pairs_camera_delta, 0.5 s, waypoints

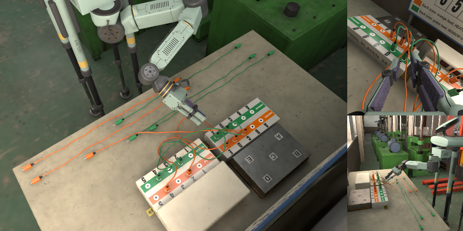R 99 4 1023, 77 62 13, -32 57 -76, 21. Base. Camera 1009, 1 -52 -86

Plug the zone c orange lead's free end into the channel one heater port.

position x=-145 y=+48 z=-21 rotation rx=+3.0 ry=-32.1 rz=+3.2
